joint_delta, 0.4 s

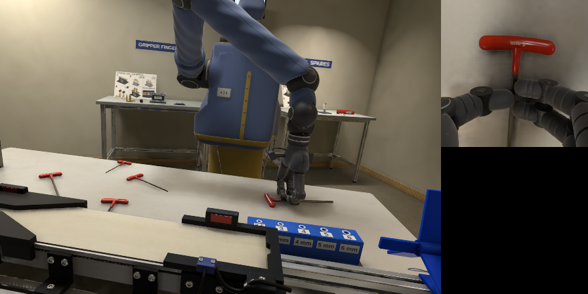R joints 117 -10 -121 99 -51 21 2, 619 264 747, 0 0 -100, -96 -29 0, 0, tips 0 -12 158, 15 9 160, -15 9 160. Torso joints 498. Base. Camera 1396 182 1087, -95 -17 -25, -20 98 8

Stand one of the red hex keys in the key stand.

R514502505502500513502501t500504498i500497498m500497498 T501 B500500500
